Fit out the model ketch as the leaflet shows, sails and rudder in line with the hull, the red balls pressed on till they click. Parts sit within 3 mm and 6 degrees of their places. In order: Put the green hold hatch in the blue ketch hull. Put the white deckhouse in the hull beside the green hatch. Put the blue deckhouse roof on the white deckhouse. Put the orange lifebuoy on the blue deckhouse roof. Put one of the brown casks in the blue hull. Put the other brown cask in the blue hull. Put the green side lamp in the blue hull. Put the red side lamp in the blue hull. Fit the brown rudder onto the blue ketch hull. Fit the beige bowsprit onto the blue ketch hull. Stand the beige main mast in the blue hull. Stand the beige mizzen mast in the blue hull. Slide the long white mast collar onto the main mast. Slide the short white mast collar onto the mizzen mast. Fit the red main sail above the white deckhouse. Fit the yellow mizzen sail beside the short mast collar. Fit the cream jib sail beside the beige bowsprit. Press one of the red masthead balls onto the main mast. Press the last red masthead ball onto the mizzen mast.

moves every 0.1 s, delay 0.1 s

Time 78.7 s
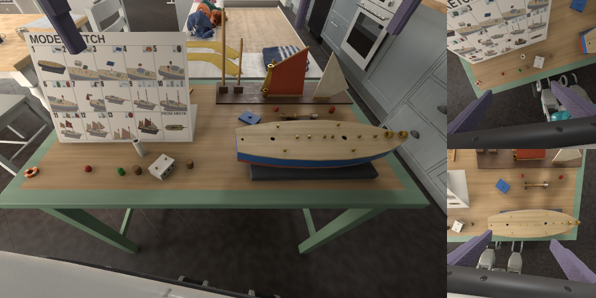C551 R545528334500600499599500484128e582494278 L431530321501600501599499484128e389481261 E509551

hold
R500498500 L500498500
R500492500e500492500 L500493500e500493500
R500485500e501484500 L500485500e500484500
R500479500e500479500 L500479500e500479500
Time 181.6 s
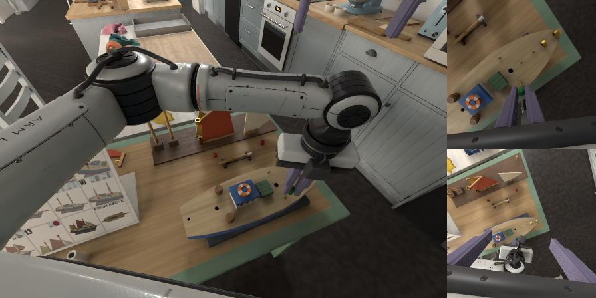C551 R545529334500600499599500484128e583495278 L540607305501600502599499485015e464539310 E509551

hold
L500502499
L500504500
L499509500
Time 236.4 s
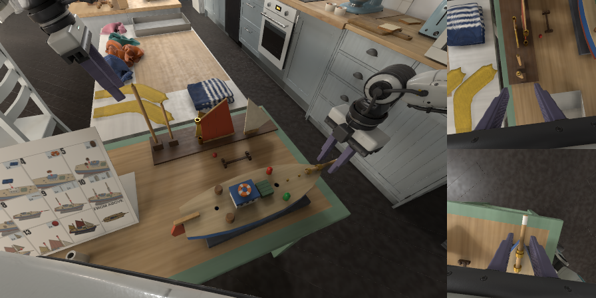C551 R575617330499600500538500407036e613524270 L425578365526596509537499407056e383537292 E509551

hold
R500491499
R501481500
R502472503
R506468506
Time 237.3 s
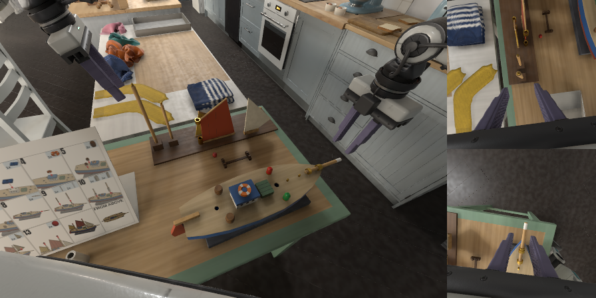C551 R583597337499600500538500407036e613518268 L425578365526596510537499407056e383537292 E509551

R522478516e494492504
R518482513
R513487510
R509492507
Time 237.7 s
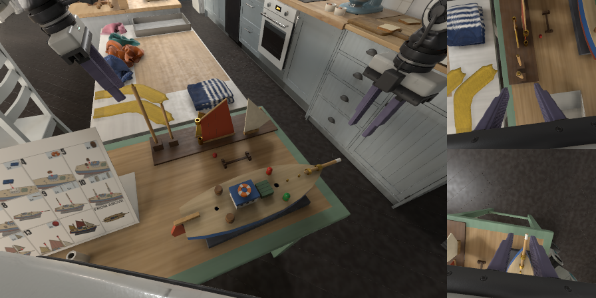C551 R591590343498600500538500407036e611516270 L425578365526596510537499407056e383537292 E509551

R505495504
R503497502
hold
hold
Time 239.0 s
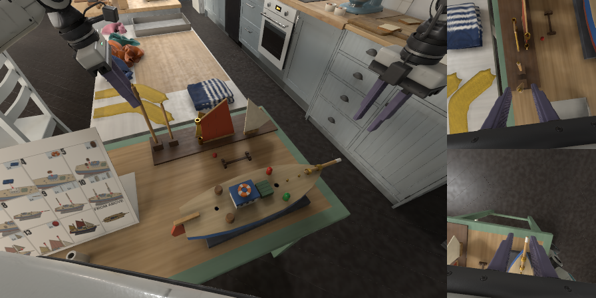C551 R593588344499600500538500407036e610516271 L433588368526596509537499407044e386540294 E509551

L507508502
L504505502500500500496
L502503502
L501501501500500500496
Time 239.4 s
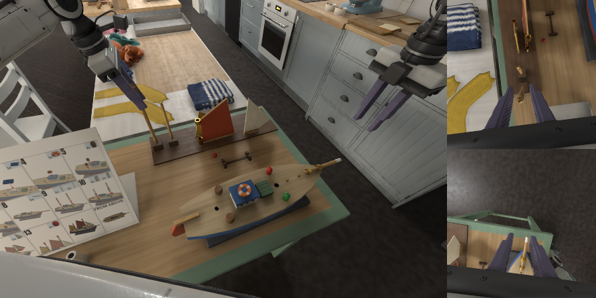C551 R593588344499600500538500407036e610516271 L436591369526596510537499407036e388542296 E509551

L501500500
hold
hold
L500500500500500500494
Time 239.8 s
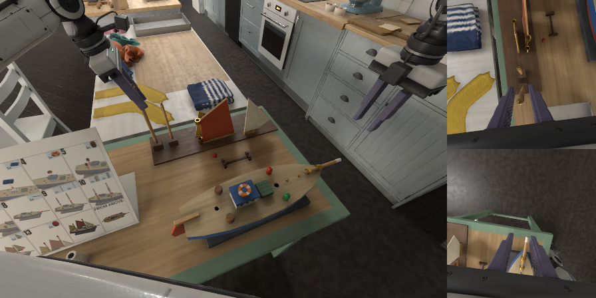C551 R593588344499600500538500407036e610516271 L436591369526596510537499407032e388542296 E509551

hold
L500500500500500500494
hold
L500500500500500500494
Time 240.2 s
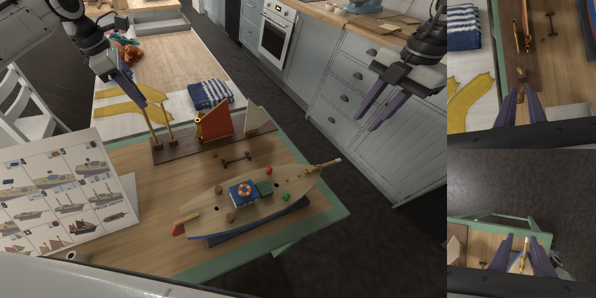C551 R593588344499600500538500407036e610516271 L436591369526596510537499407020e388542296 E509551

hold
L500500500500500500495
hold
hold
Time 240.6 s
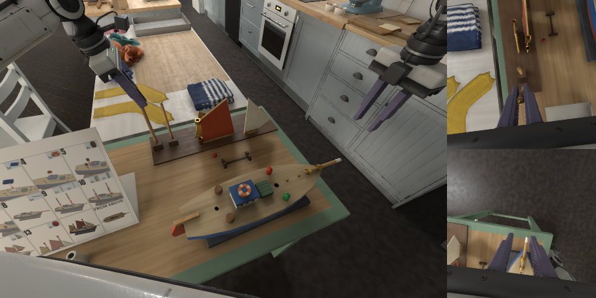C551 R593588344499600500538500407036e610516271 L436591369526596510537500407011e388542296 E509551

hold
L500500500500500500497
L500500500500500500497
L500500500500500500497
L500500500500500500497
L500500500500500500497
L500500500500500500497
L500499500500500500497
L500496500500500500497
L500493500500500500497
L500491501500500500497
L500490501500500500497
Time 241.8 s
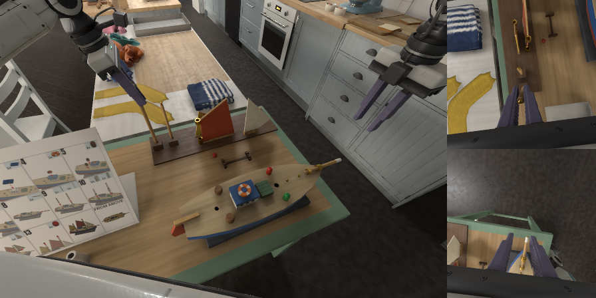C551 R593588344499600500538500407036e610516271 L436588370526596510537500407011e388541296 E509551

L500490501500500500497
L500490500500500500504
L500490500
L501491500
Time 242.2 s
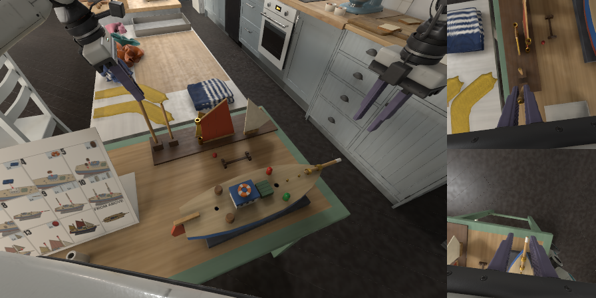C551 R593588344499600500538500407036e610516271 L436584370526596510537500407011e389539297 E509551

L501491500
L500489499
L499485499
L500481498
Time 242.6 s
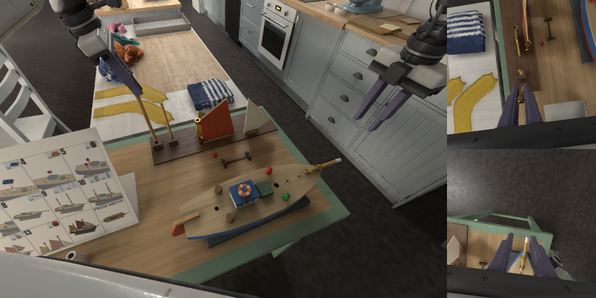C551 R593588344499600500538500407036e610516271 L436580369526596510537500407011e389538297 E509551

L506479490
L512477482e495490496
L514477475
L515478471
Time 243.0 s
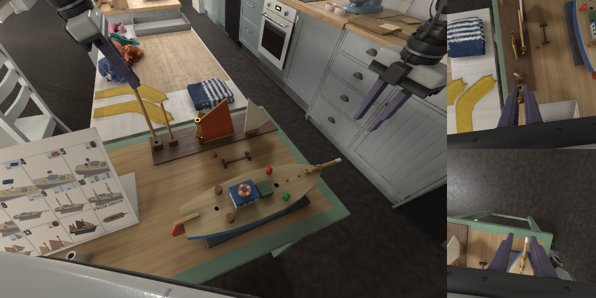C551 R593588344499600500538500407036e610516271 L440569363526596511537500407011e387534296 E509551

L518479470
L521480472
L528485476
L535490481
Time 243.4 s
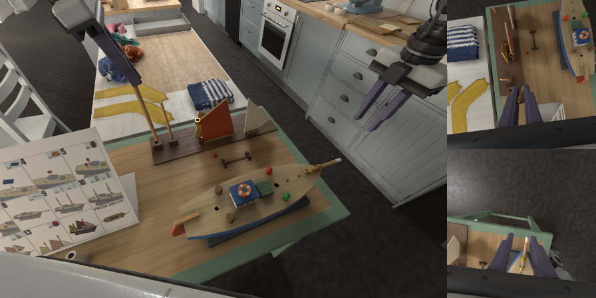C551 R593588344499600500538500407036e610516271 L450561351526596511537500407011e387531295 E509551

L537491483
L536490483e515491511
L536489483e516490511
L536489484e518491511
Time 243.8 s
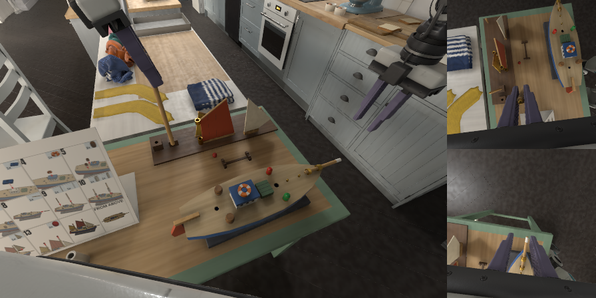C551 R593588344499600500538500407036e610516271 L466557343526596510537500407011e394528300 E509551

L536490484
L536490484
L535490483
L535491483
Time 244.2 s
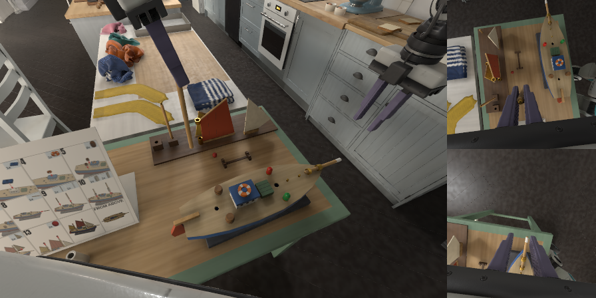C551 R593588344499600500538500407036e610516271 L480553337526596510537500407011e401525304 E509551

L537495483
L539498484
L539500486e527491508
L537500487
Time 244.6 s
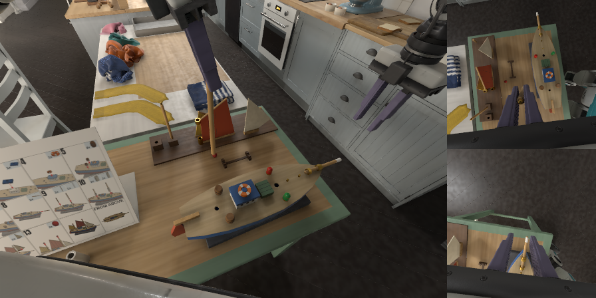C551 R593588344499600500538500407036e610516271 L498551329526596510537500407011e416520309 E509551

L537501487
L538502488
L539502487
L539502487
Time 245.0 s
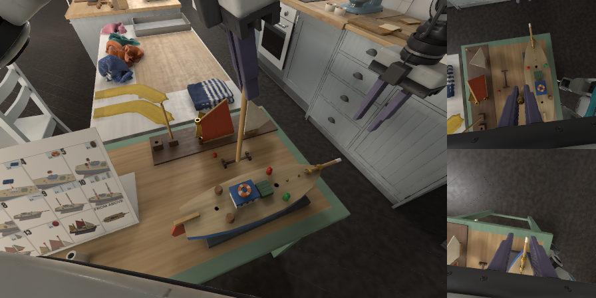C551 R593588344499600500538500407036e610516271 L515552324526596510537500407011e430518312 E509551

L539501486
L538501486
L535504487e528495497
L530509488e523498497
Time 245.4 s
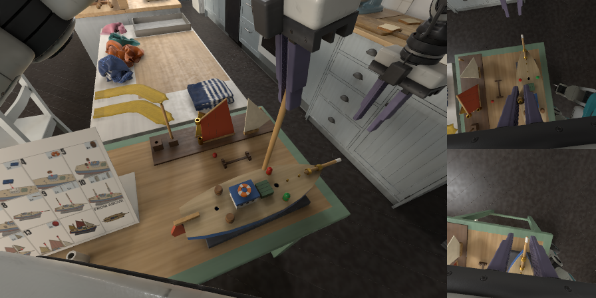C551 R593588344499600500538500407036e610516271 L530552318526596510537500407011e441516312 E509551

L520516492e514505500
L511521495
L506519498
L504514498
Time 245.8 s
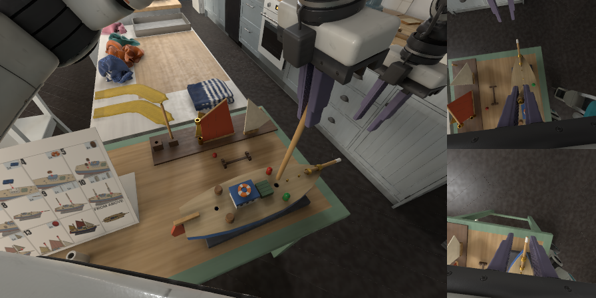C551 R593588344499600500538500407036e610516271 L538560315526596510537500407011e449519311 E509551

L502508499
L501504500
hold
hold
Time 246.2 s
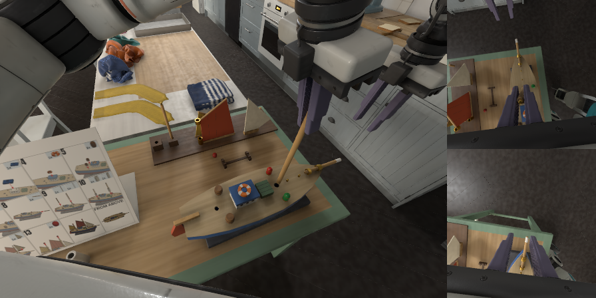C551 R593588344499600500538500407036e610516271 L538563315526596510537500407011e449520312 E509551

hold
L499502499
L499504499
L500505500
L500505501
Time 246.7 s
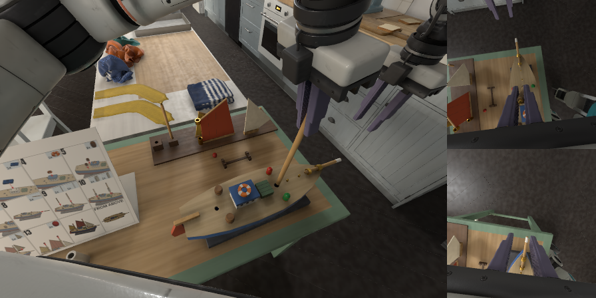C551 R593588344499600500538500407036e610516271 L538564315526596510537500407011e449521312 E509551

L500505501
L500504500
L500503500
L500502500
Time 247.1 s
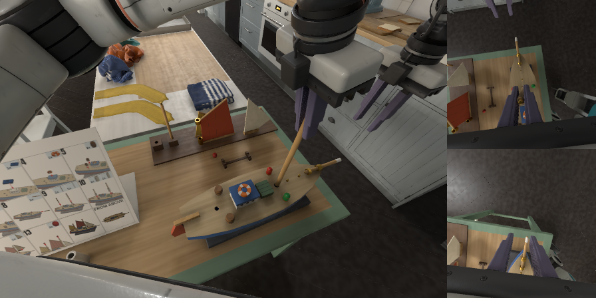C551 R593588344499600500538500407036e610516271 L538566315526596510537500407011e449522312 E509551

hold
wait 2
L500501501
L500501502
L500502502
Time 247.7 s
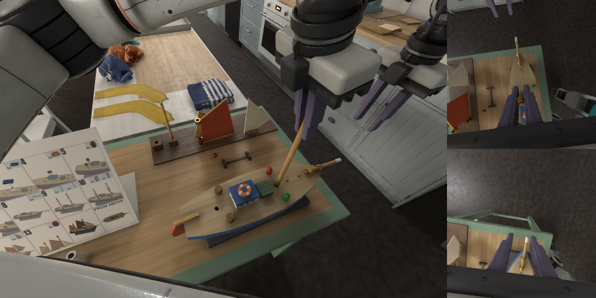C551 R593588344499600500538500407036e610516271 L538567315526596510537500407011e448522312 E509551

L500503500
L500503500
L500503500
L500504500
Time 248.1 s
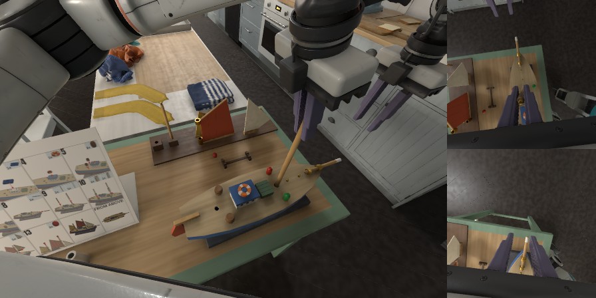C551 R593588344499600500538500407036e610516271 L538567315526596510537499407011e448523312 E509551

L500504500
L500503500
L500503500
hold
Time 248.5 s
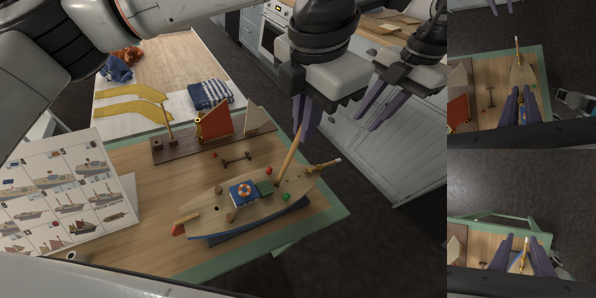C551 R593588344499600500538500407036e610516271 L538569315526596510537500407011e448524313 E509551

hold
L500500500
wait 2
L500502500
L500503500
L500504500
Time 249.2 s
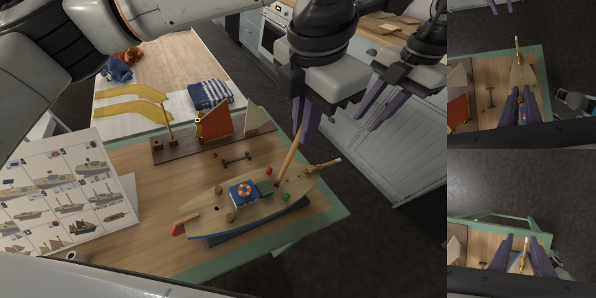C551 R593588344499600500538500407036e610516271 L538570315526596510537500407011e448524313 E509551

L500505500
L500505500
L500504500
L500504500
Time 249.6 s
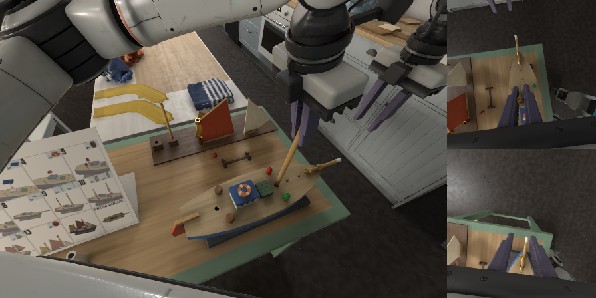C551 R593588344499600500538500407036e610516271 L538572315526596510537500407011e448525313 E509551

L500504499
hold
hold
L500500500
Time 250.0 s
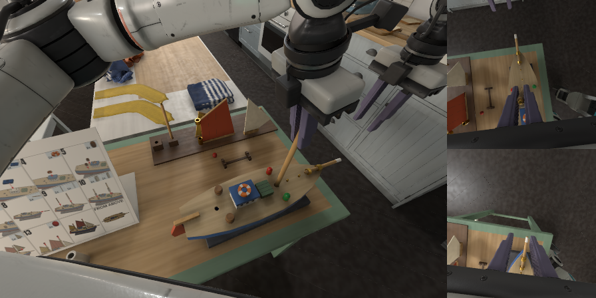C551 R593588344499600500538500407036e610516271 L538573315526596510537500407011e448526313 E509551

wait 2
L500501500
L500503500
L500504500
L500503501
hold
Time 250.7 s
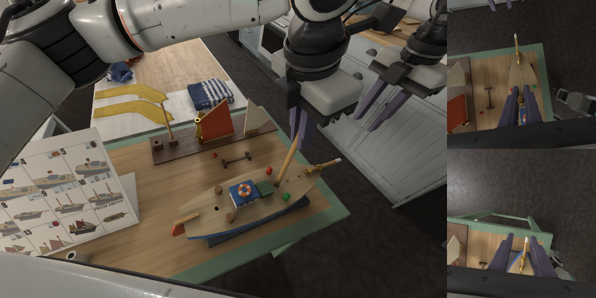C551 R593588344499600500538500407036e610516271 L538574315526596510537500407011e448526313 E509551

hold
L500503500
hold
hold
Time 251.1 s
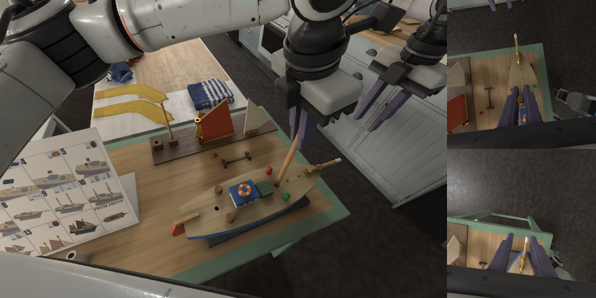C551 R593588344499600500538500407036e610516271 L538574315526596510537499407011e448526313 E509551

L500504501
L500505501
L500507501
hold
L500508501
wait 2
L500506501500500500523
L500505501
L500504501
L500503500
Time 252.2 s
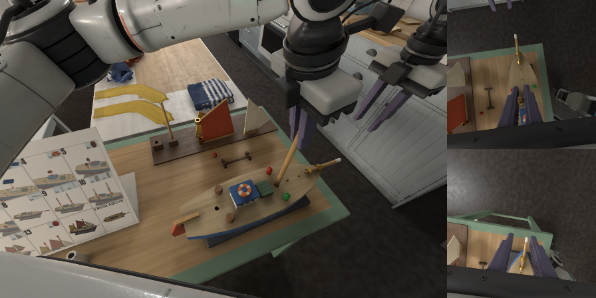C551 R593588344499600500538500407036e610516271 L538574315526596510537499407012e448526313 E509551

L500502500
hold
hold
hold
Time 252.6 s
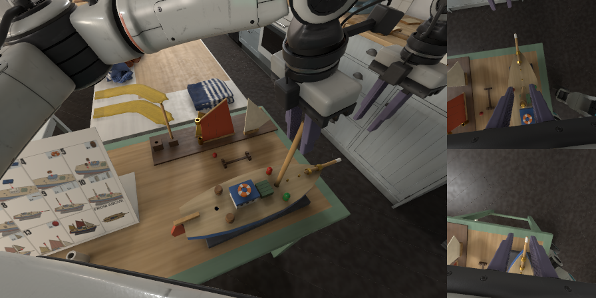C551 R593588344499600500538500407036e610516271 L538574315526596510537499407034e447527313 E509551

hold
hold
hold
hold
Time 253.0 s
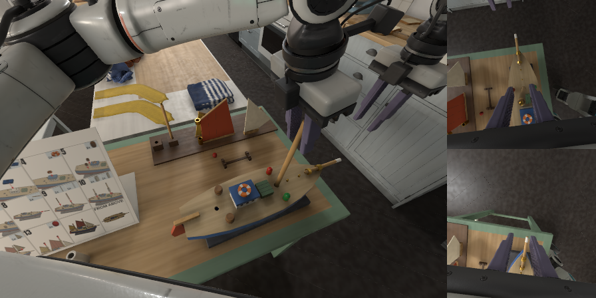C551 R593588344499600500538500407036e610516271 L538574315526596510537499407034e447527313 E509551

hold
hold
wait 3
L492496497
L483492494
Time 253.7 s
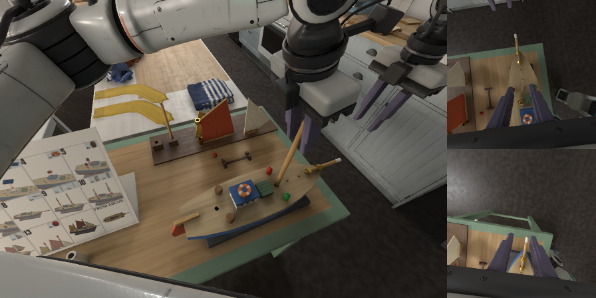C551 R593588344499600500538500407036e610516271 L537574315526596510537500407034e446526313 E509551

L473488494e475493501
L465488497e468493500
L460493508
L459500519
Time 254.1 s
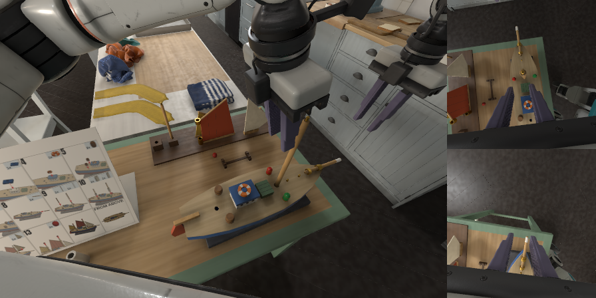C551 R593588344499600500538500407036e610516271 L523569315527596510537500407034e433525313 E509551

L458503522
L458503521
L459503521
L460504521
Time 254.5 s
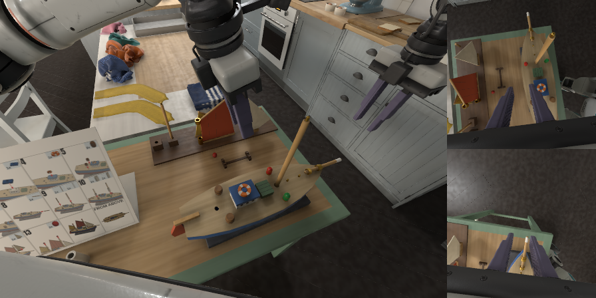C551 R593588344499600500538500407036e610516271 L507570323527596510537499407034e419528312 E509551

L460505521
L460505520e468504487
L460503521
L460502521
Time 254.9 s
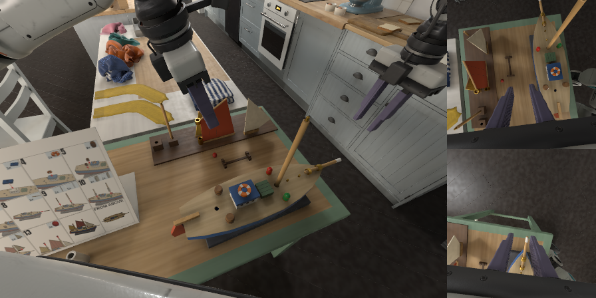C551 R593588344499600500538500407036e610516271 L487572333527596510536499407034e401532305 E509551

L460504522
L459505523
L459504522
L460504521
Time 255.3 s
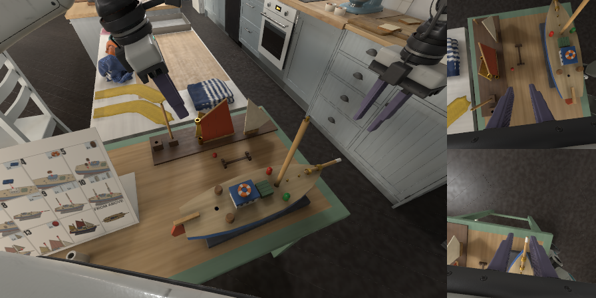C551 R593588344499600500538500407036e610516271 L469574342527596510536499407034e391535298 E509551

L461507522
L463512523e488502490
L470519525
L477525528
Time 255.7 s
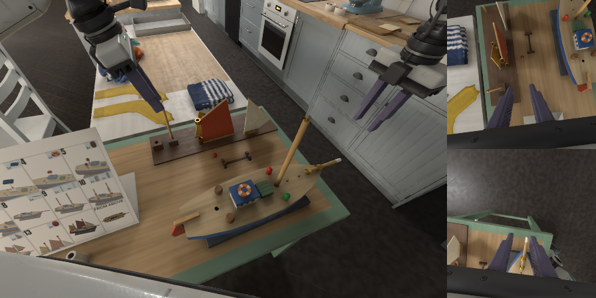C551 R593588344499600500538500407036e610516271 L453579353527596509536499407034e386537294 E509551

L479529529
L479529529
L480528528
L483529527
